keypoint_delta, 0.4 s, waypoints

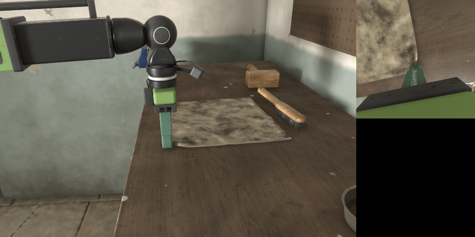R -42 331 638, 0 100 0, 10 0 -100, 8. Camera 1227, -2 39 92, 100 4 0

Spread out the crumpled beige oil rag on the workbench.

R494500506512501486510500503
